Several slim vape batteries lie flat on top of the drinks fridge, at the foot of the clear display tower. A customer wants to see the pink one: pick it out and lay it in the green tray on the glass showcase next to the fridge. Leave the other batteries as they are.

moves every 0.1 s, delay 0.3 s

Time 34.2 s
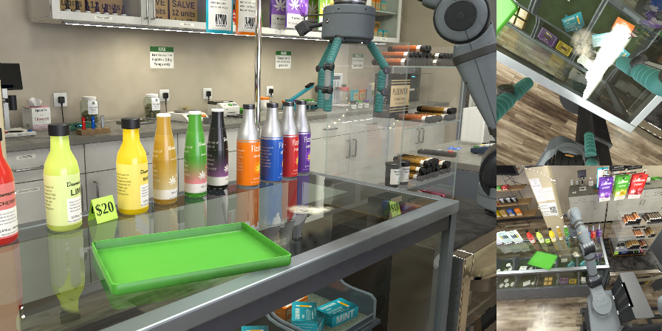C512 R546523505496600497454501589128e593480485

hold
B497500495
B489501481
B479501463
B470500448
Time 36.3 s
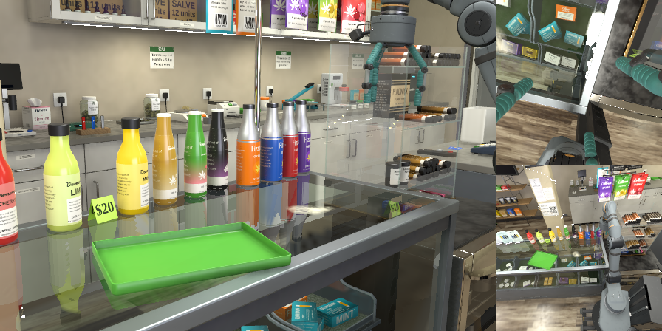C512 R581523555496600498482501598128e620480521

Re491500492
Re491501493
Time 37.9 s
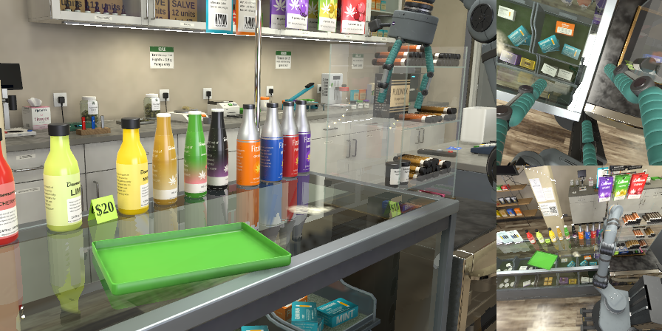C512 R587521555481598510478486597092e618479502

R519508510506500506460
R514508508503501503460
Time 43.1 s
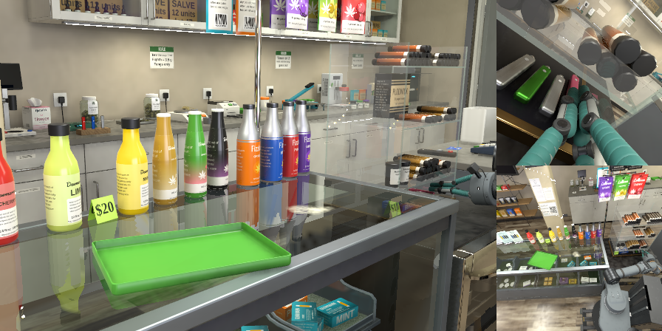C512 R653600657434517573501403524002e676553563

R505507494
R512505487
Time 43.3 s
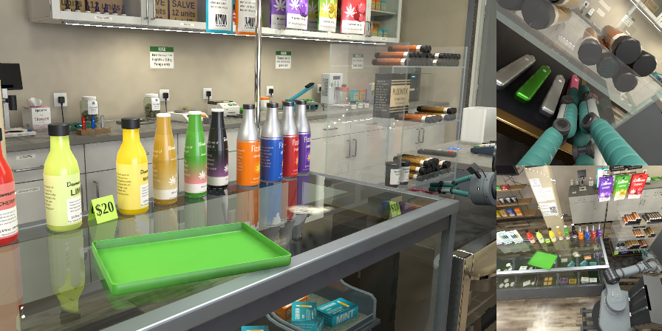C512 R653600657434517573501403524002e676553563

R518505481
R519505480
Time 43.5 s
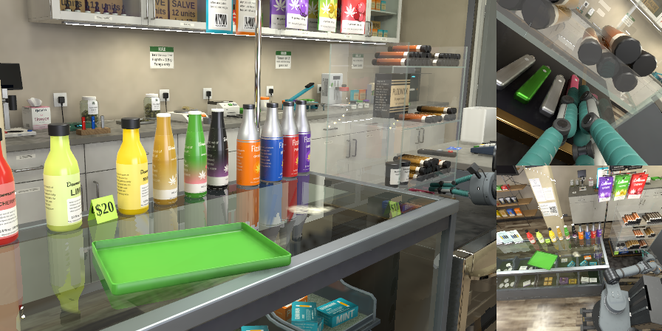C512 R653600657434517573501403524002e676553563

R517505482
R515504485
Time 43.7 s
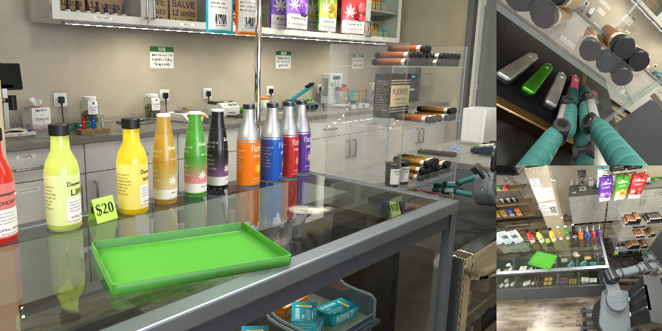C512 R656599654434518573501403525002e677552561

R509499490
R503494496
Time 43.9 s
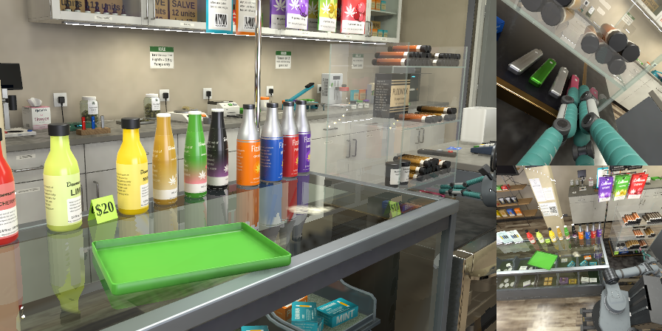C512 R660600649434518573501403525002e679551558

R497493502500499496500
R493497506500498491500
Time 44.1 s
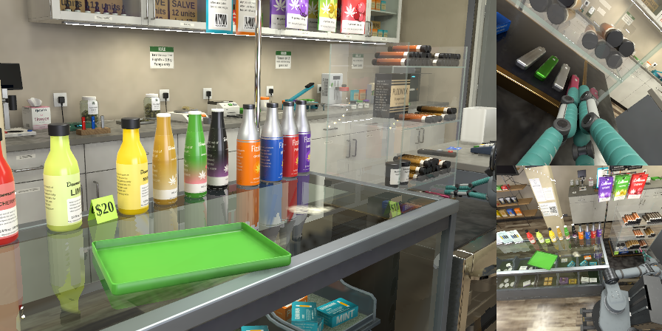C512 R663599647434518573501403525002e681551557

R490500508500498490500
R490500508500498490500
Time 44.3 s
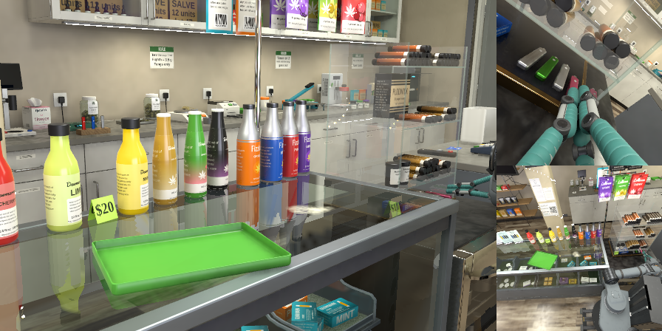C512 R663598646434520573500403526002e682549556

R491500508500498490500
R492501507500498490500
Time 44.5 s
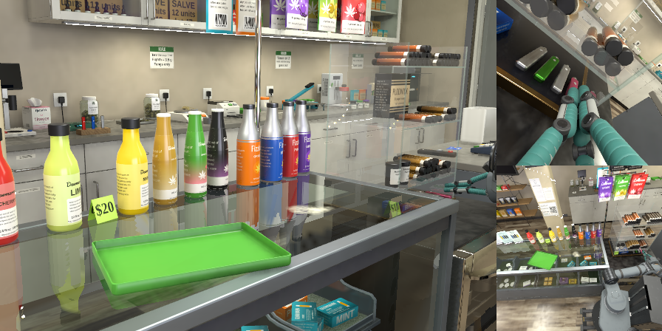C512 R661598648434525571492404526002e680547557

R495506504500499494500
R498510501
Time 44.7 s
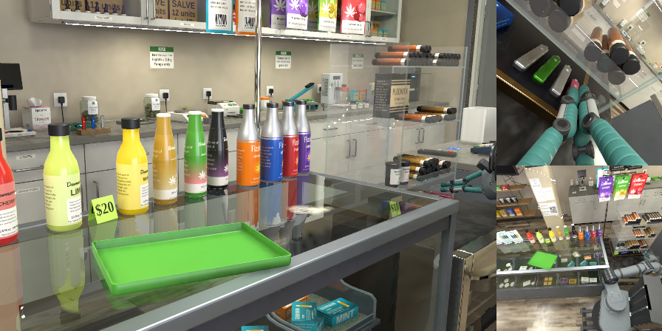C512 R659598650435529570484405526002e678545557

R500507500
hold
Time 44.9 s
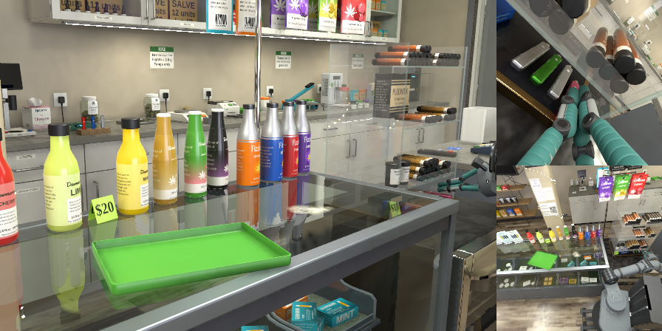C512 R658598651436534569477406525002e676543558

hold
R504505496
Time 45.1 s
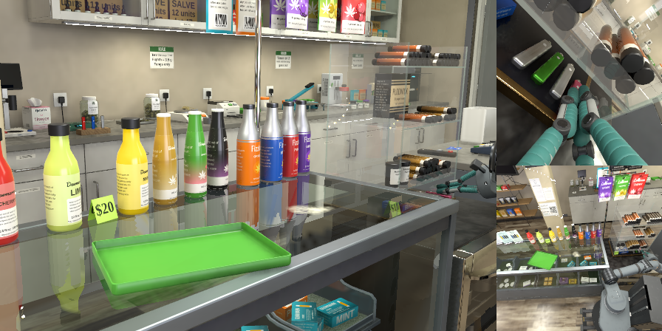C512 R657599651437533570478406525002e676544559

R508504492
R512504488
R512504487
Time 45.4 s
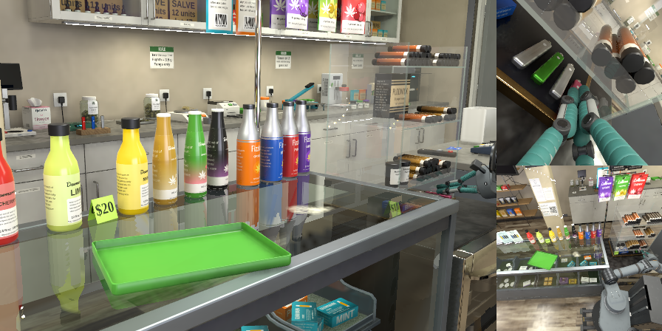C512 R657599651437533570478406525002e676544559

R512504488
R510503490
